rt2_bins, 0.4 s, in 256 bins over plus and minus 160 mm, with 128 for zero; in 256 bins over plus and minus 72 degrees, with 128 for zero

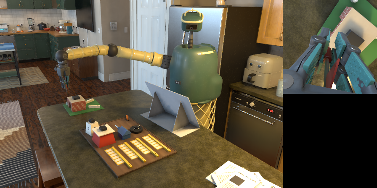R 955 -505 209, -1 -2 -100, -100 -4 1, 12. Base. Camera 1781 1099 797, -67 -65 -36, -70 72 0

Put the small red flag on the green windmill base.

0 95 59 86 128 127 101 255 128 128 128
